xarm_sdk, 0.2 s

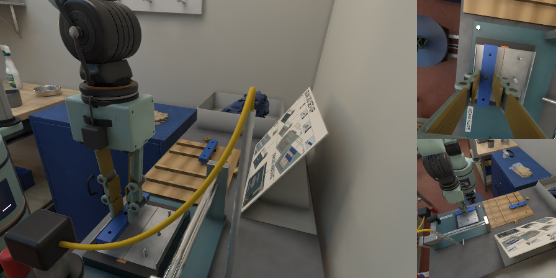R 639 -38 78, 0 0 -100, 100 0 0, 29. Camera 899 -373 439, -23 87 -44, 96 28 5
arm.set_servo_cartesian([638.9, -38.2, 78.1, 180.0, -0.1, 90.0])
arm.set_gripper_position(142)

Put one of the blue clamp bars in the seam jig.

arm.set_servo_cartesian([638.9, -38.3, 72.1, 179.9, -0.1, 90.0])
arm.set_gripper_position(0)
